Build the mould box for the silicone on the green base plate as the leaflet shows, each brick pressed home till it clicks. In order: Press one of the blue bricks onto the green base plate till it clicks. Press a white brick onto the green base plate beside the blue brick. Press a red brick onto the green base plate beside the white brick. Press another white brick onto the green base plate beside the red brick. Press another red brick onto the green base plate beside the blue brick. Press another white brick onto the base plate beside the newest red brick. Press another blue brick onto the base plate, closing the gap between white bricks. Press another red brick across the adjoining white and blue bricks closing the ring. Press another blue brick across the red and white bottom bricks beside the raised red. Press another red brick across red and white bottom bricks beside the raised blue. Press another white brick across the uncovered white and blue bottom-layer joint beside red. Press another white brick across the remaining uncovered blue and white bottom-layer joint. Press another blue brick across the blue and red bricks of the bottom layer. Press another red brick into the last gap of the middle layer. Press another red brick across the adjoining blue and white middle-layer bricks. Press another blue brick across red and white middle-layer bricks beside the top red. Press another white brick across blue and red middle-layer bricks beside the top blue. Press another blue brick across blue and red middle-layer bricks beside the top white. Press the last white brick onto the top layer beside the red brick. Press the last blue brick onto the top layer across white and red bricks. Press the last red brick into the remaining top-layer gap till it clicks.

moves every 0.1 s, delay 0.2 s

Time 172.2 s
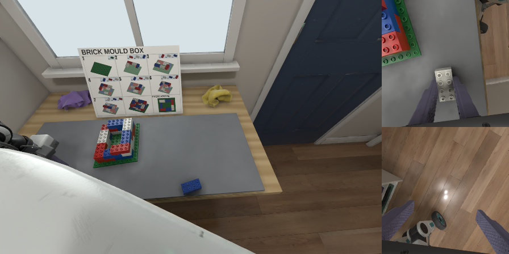C550 R636604228500600500538500408128e617533155 L395626295500600500504500400030e368521236 E522551

L511461509499498500500e500499499
L523467519499495500500e495504521
L534480528500494500500e492509541
L540493532500494500500e492513554
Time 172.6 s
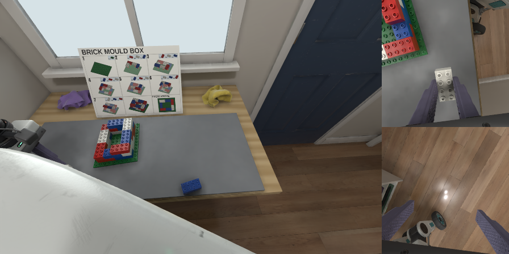C550 R636604229500600500538500408128e617533156 L397611296500600500505500400030e369519231 E522551

L538502531500495500500e496514557
L532507527500496499500e500513548
L525510519501497499500e503511536
L518510513e502509523
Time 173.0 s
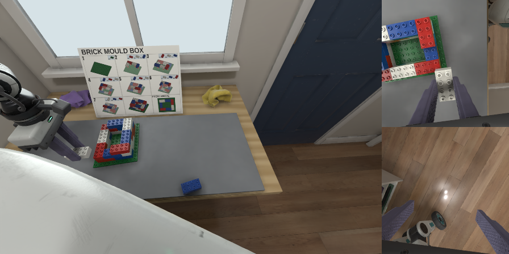C550 R636604228500600500538500408128e617533155 L413606309499600499514499401030e366524252 E522551

L509506507501499500500
hold
hold
L500500500
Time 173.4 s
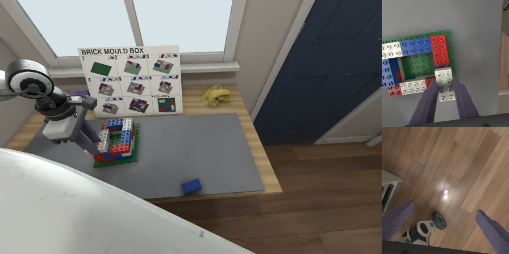C550 R636604228500600500538500408128e617533155 L421609315500600500517500401030e367528264 E522551

hold
L500503501
L500506501
L500509500
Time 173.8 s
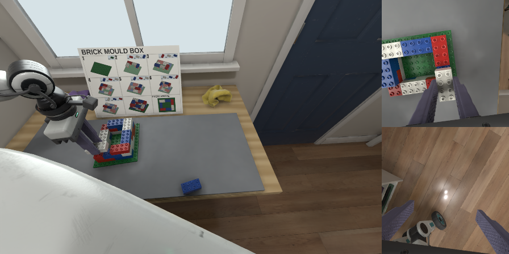C550 R636604228500600500538500408128e617533155 L421609315500600500517500401030e367528264 E522551

L501510499
L502510499
L504509500
L503507500
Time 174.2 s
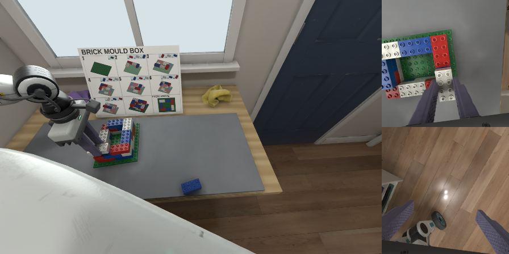C550 R636604228500600500538500408128e617533155 L421613315500600500517500401030e368528265 E522551

L502505500
L501503502
L500503505
L501503503
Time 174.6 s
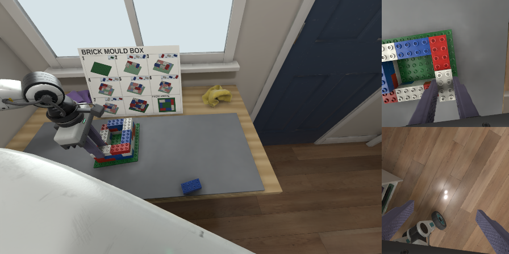C550 R636604228500600500538500408128e617533156 L422616315500600500517500401030e368529267 E522551

L501504500
L501510500
L500516501
L500515501
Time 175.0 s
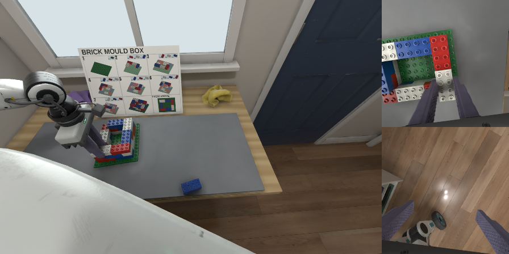C550 R636604228500600500538500408128e617533156 L422616316499600500517500402030e368529267 E522551

L500514501
hold
hold
L500507501
L500502501500501499515
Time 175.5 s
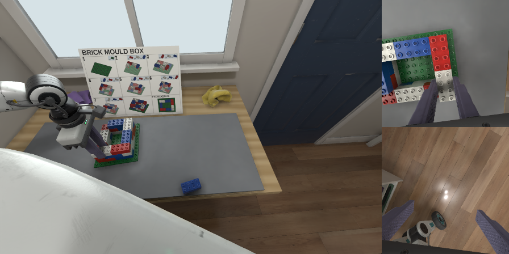C550 R635605229500600500538501408128e616533156 L421617316499600500517500401030e368529268 E522551

L500501501
hold
hold
L500498500500500500500
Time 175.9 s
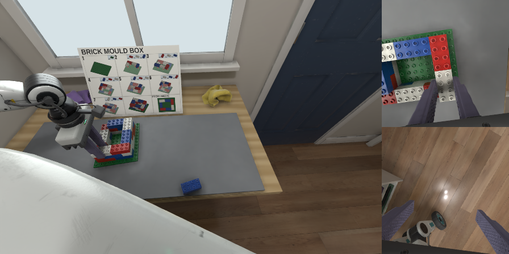C550 R636604228500600500538500408128e617533156 L422617315500600500517500401040e368528267 E522551

L500490500
L503481499
L516479495500499500500
L530483489
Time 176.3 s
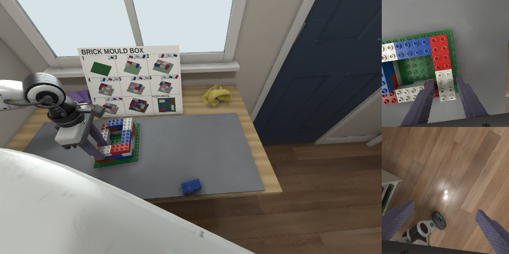C550 R636604228500600500538500408128e617533155 L422616316500600500517500401045e368528266 E522551

L543490486500498500500
L551495483
L554499482499498500500
L554501482499497500500
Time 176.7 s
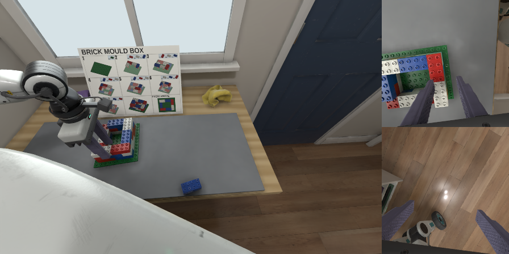C550 R636604228500600500538500408128e617533156 L434608311500600501519501402045e370531273 E522551

L552501483500497500500e535519554
L551500483500497499500
L551499483500496499500
L552500482
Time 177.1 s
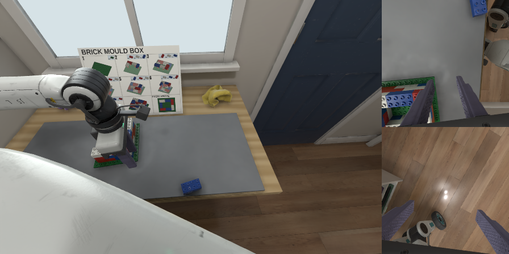C551 R636604228500600500538500408128e617533155 L457608303499600500522500402045e382540296 E522551

L554500482499497500500
L554500481499497500500
L550502483500498499500
L544504485500498499500
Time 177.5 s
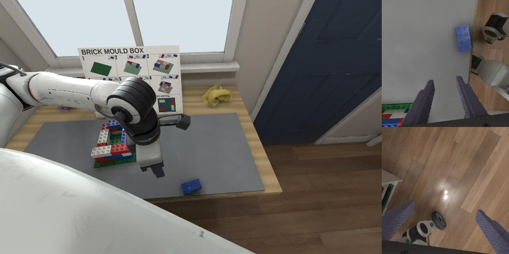C550 R636604228500600500538500408128e617533156 L480608296499600500527500404045e408548316 E522551

L533505488
L523506492
L512504496
hold
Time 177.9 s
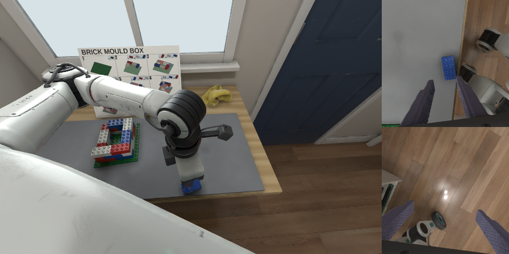C550 R636604228500600500538500408128e617533156 L498609289499600500530500405045e433553323 E522551

hold
hold
L499512499
L499524499500499500500
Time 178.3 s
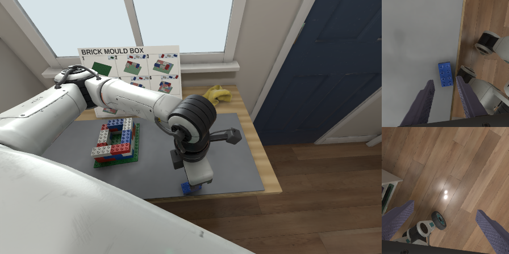C550 R636604228500600500538500408128e617533156 L502610288499600500530500405045e436554323 E522551

L498529499
L499528499e495510496
L500524500
L500519500
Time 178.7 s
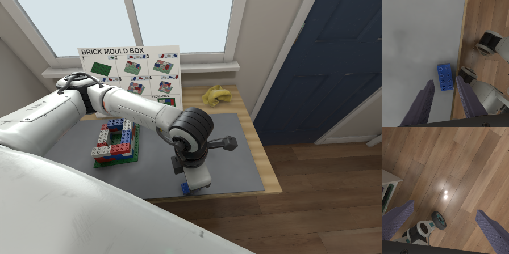C550 R636604228500600500538500408128e617533155 L501619288499600499530500405045e435558321 E522551

L500513500
L500508500501500499460
L500504500500500499460
L500501500500500500460
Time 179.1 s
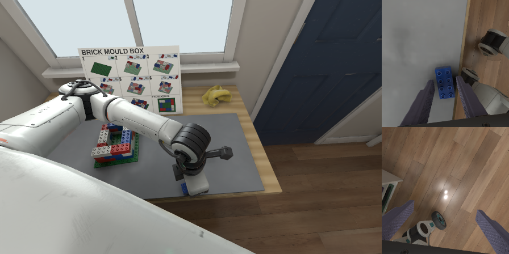C550 R636604228500600500538500408128e617533155 L501627287499600500530500405045e434561320 E522551

hold
hold
L500500500500500500469
L500498500
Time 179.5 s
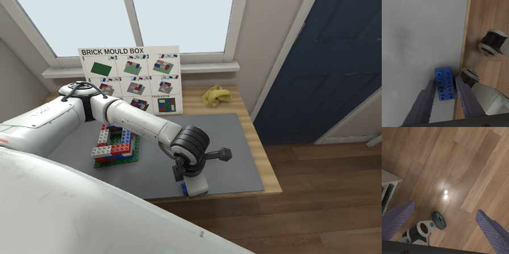C550 R636604228500600500538500408128e617533155 L501629287500600500531500405031e433562320 E522551

L500488500
L499476501500499500500
L496464502500495500500
L490457504500489500500
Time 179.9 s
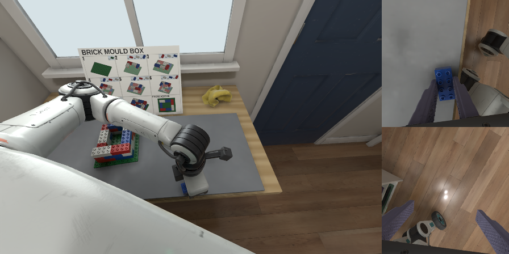C550 R636604228500600500538500408128e617533155 L501626287500600500531500405030e434561320 E522551

L475461511500484500500
L460471518499480501500
L450484523499477501500
L446495525500475501500
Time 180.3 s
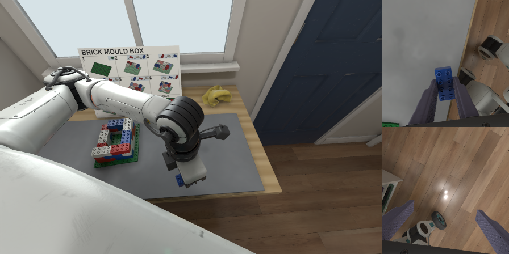C550 R635605228500600500538500408128e617533156 L496610290501600501544500410030e428553322 E522551

L445500525500473501500
L445501523500472501500
L444500523500472501500
L444499523500472501500
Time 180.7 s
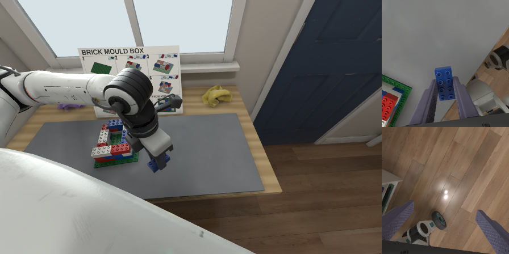C550 R636604228500600500538500408128e617533155 L473606301501600500574499433030e399547310 E522551

L444499525500473500500
L444499527500474500500
L445500526500475501500
L446501525501476501500
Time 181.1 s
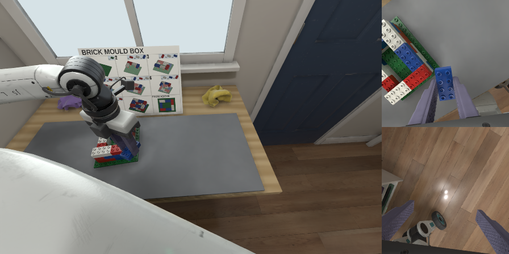C550 R636604228500600500538500408128e617533155 L449605311501600500595499470030e377537288 E522551

L450503523501480501500e490491473
L456505520500484501500
L467508515500489501500
L478511509500492501500
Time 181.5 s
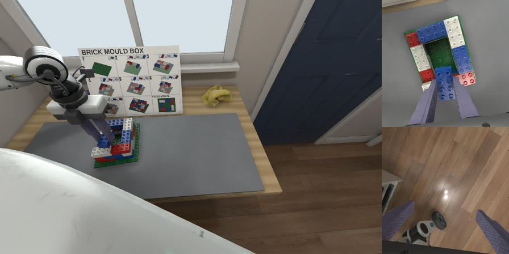C550 R636604228500600500538500408128e617533156 L425606322501600500600499505030e369530272 E522551

L489507505
hold
hold
hold
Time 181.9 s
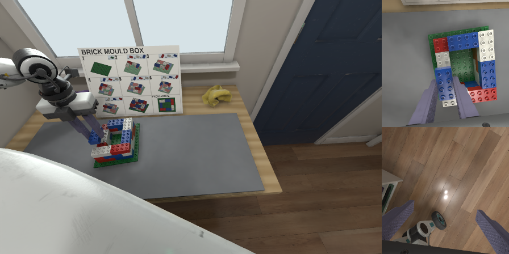C550 R636604228500600500538500408128e617533155 L415609327500600499598500518030e369529269 E522551

hold
L502504500
L503507499
L501510499
L500511499
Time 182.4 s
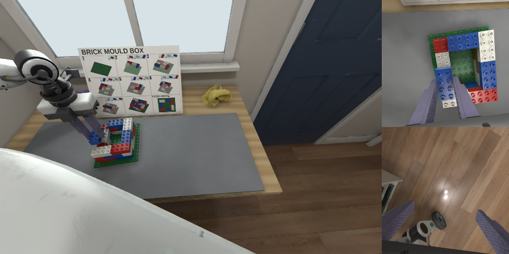C550 R636604228500600500538500408128e617533156 L415610327500600500598500517030e369529270 E522551

L499510498
L499509497
L500508498
L501506499
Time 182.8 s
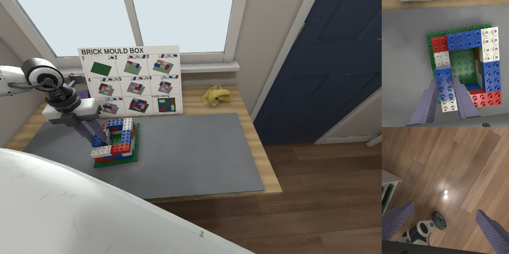C550 R636604228500600500538500408128e617533155 L415615326500600499599500517030e369529270 E522551

L503504500
L505504500
L503504500
L500505499
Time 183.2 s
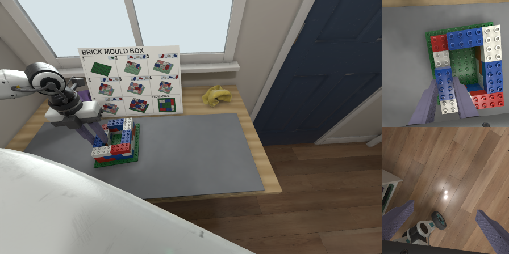C550 R636604229500600500538500408128e617533156 L416616326500600500598500518030e369529271 E522551

L500511500
L501517500
L502516500
hold
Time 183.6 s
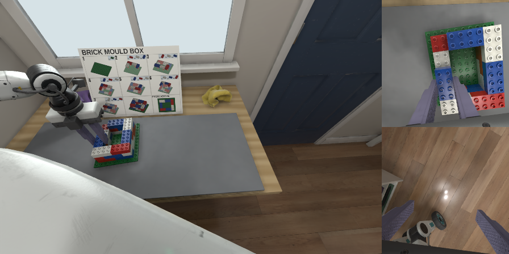C550 R635604229500600500538501408128e617533156 L415617326500600500598500517030e369529271 E522551

hold
L502510500
L502505500500500499515
L502504500
hold
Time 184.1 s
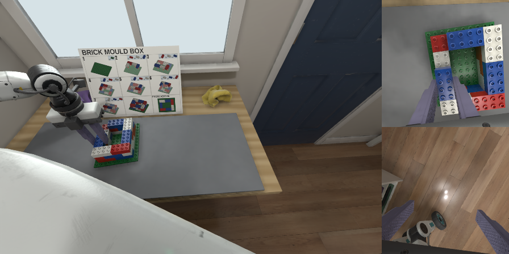C550 R636604229500600500538500408128e617533156 L415617326499600500598501518030e369529271 E522551

hold
hold
hold
L500498499
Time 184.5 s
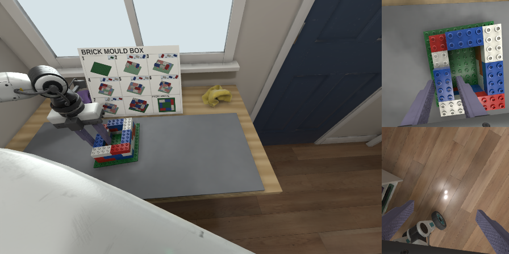C550 R636604228500600500538500408128e617533155 L416618326500600500598500517045e369529271 E522551

L500489500
L497479499500499500500
L486477492500493500500
L473482483499486500500e494488468
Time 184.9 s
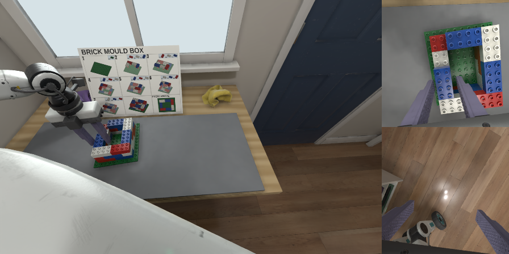C550 R636604228500600500538500408128e617533155 L416615326500600500598500518045e369529270 E522551

L461490477499479499500e494487456
L454497474500474500500
L453500473500470500500
L454500474499469500500
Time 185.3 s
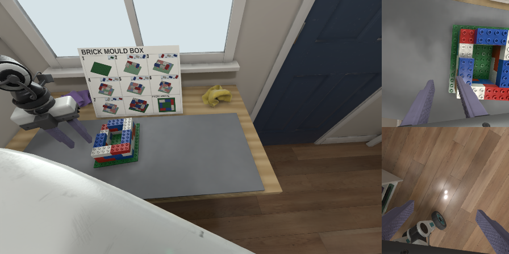C550 R636604228500600500538500408128e617533155 L403608318501600500591499541045e367524257 E522551

L454500475499468500500e505490464
L455501476500468500500e506493467
L454501475500469501500e507493470
L453501474500471501500e507495475
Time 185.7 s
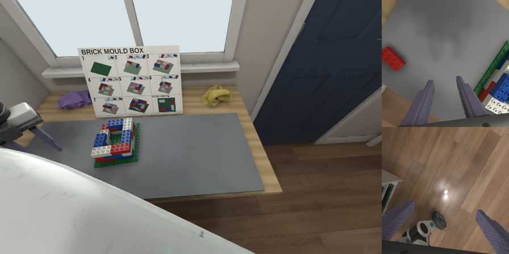C550 R636604228500600500538500408128e617533155 L382608307501600500562499579045e368518239 E522551

L456502475499474500500
L462504479500479500500
L471505484500486501500
L480505489499491501500
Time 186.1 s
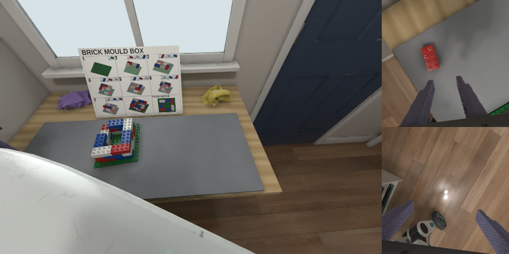C550 R636604228500600500538500408128e617533156 L363610296501600500524499597045e371516227 E522551

L489504494499495501500
hold
L499500500
hold
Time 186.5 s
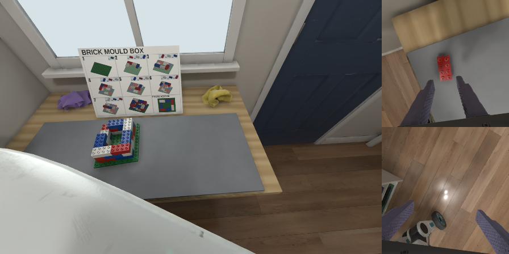C550 R636604228500600500538500408128e617533155 L355612292501600500512500599045e371515225 E522551

L500501500
L500510501
L499520501e496510506
L498527501
L499528500
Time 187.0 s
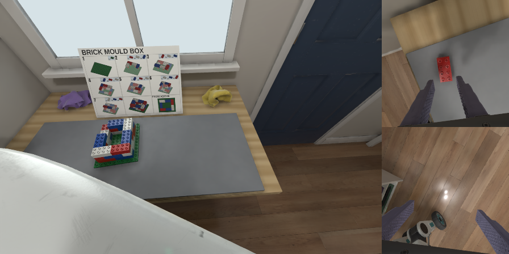C550 R636604228500600500538500408128e617533156 L355614292500600500512500599045e371516225 E522551

L499524500
L499519500
L499513500
L500507500501501500460
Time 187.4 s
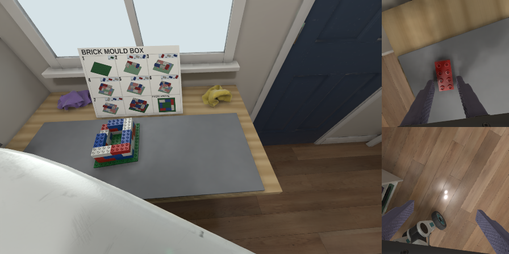C550 R636604228500600500538500408128e617533156 L354625292500600500512500599045e369520229 E522551

L500503500501500500460
L500500500500500500460
hold
L500500500
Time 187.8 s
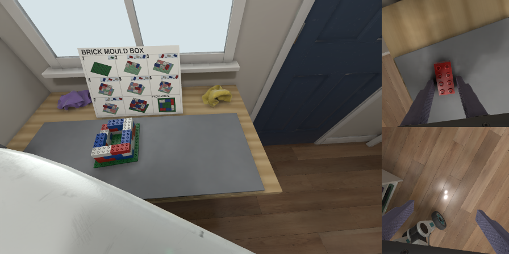C550 R636604228500600500538500408128e617533156 L354628292500600501512499599045e369521230 E522551

L500500500500500500490
L500499500500500500490
L500490500500500500490
L501478500e503496492
L503465501500505500500e505493488
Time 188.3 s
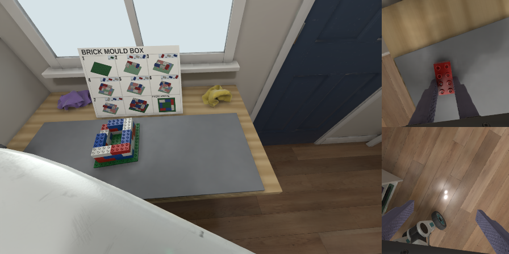C550 R636604228500600500538500408128e617533155 L354628292500600500513500599030e369521230 E522551

L507458505500510500500e505490490
L519460514500516499500e503489499
L530468525499521499500e498494511
L538482532499525500500e494500522
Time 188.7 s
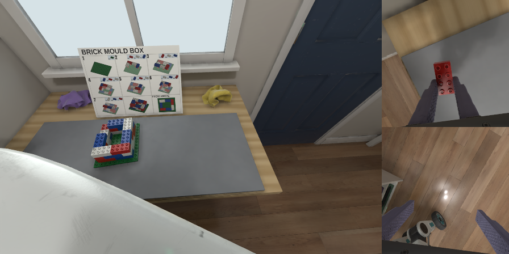C550 R636604228500600500538500408128e617533156 L356614294500600501520499598030e371517226 E522551

L541493535500527500500e492505529
L542499536500528499500e491510533
L543500536500528499500
L544501535501528500500
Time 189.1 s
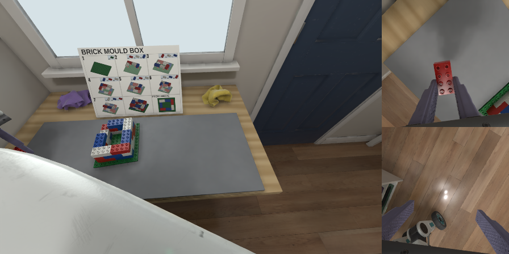C550 R636604228500600500538500408128e617533155 L371605306500600500553500585030e369516234 E522551

L544501534501528500500
L543501535501527500500
L542503535500525500500
L539505532500521500500
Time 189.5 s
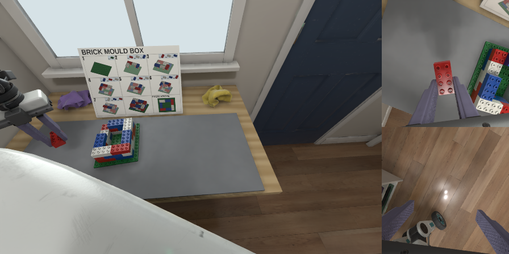C550 R636604228500600500538500408128e617533156 L390605321500600500584500555030e367521252 E522551

L534506528500517499500
L525508521501512499500
L517509514501508500500
L509506507501504500500
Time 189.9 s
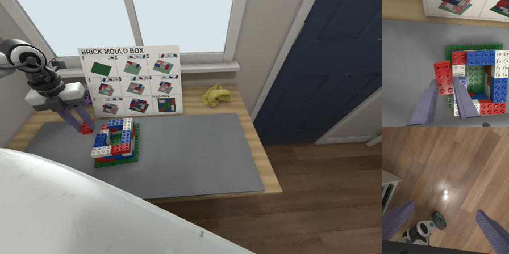C551 R636604228500600500538500408128e617533155 L407607335500600499597500525030e369529271 E522551

hold
hold
hold
L501502500
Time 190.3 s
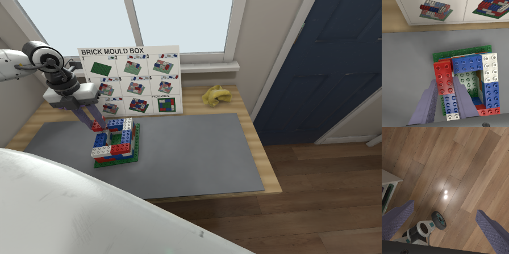C550 R636604228500600500538500408128e617533155 L412610339500600500598500517030e371532276 E522551

L503504501
L502508501
L501510500
L502510499
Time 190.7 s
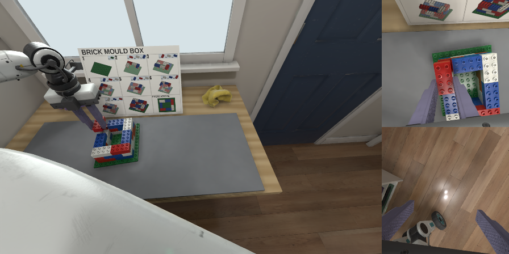C550 R636604228500600500538500408128e617533156 L413610339501600500598499517030e371532277 E522551

L504508499
L503507499
L501507499
L501507500500501500500
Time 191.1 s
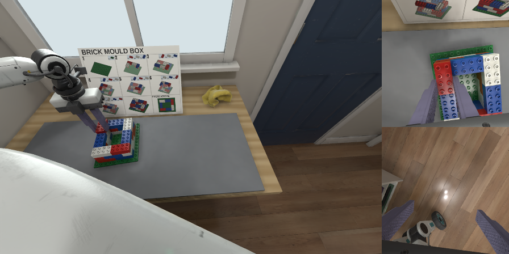C550 R636604228500600500538500408128e617533155 L413614339500600500598500517030e371532278 E522551

L501508500
L501510500
L501513500
L501513499
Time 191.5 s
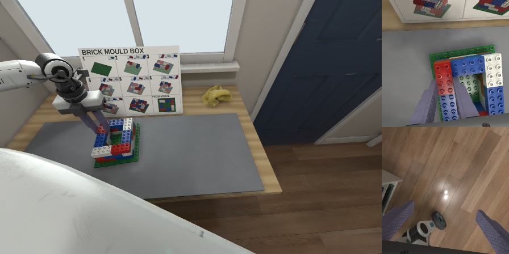C550 R636604229500600500538500408128e617533156 L413616339500600501599500517030e372533279 E522551

hold
hold
L501506500
L501501500499500499515
L501500500
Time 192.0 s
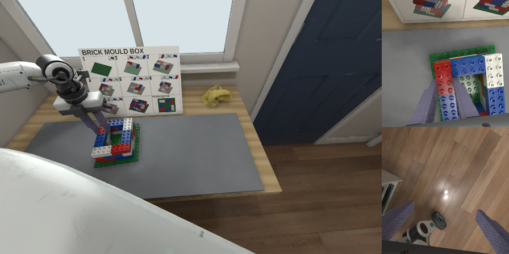C550 R635605229500600500538501408128e617533156 L413617339500600501599500517030e371533279 E522551

hold
hold
L500499500499500500500
L500492500
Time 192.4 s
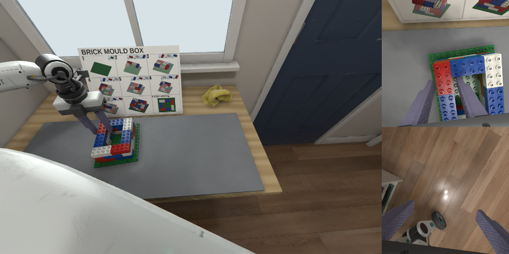C550 R636604228500600500538500408128e617533156 L414617339500600501599500517045e372533278 E522551

L501484501
L499482503
L497485506
L497491508
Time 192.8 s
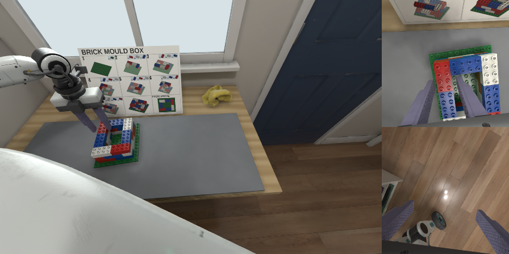C550 R636604228500600500538500408128e617533156 L414612339500600500599500517045e372532278 E522551

L498497507
L498500504
hold
L500500500
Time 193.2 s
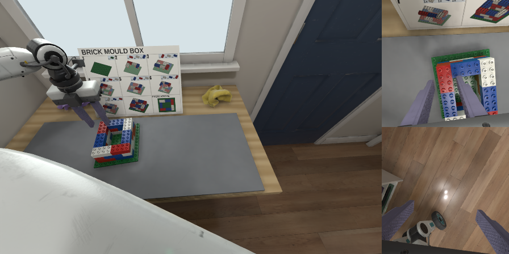C550 R636604228500600500538500408128e617533155 L413609342500600500599500517045e372533279 E522551

L500500500500500500462
hold
hold
hold
hold
